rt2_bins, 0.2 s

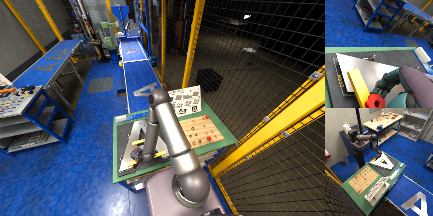R 343 229 92, -2 2 -100, 77 64 0, 34, tips 13 20 124, 24 68 126, 6 69 125, -10 42 56, -22 42 51. Base. Camera 20 130 946, 66 -20 -72, -29 -96 0

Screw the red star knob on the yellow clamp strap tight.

0 128 128 128 127 128 43 205 128 128 128 128 128 128 128 129 128 128 128 128 128 128 128 128 128 128
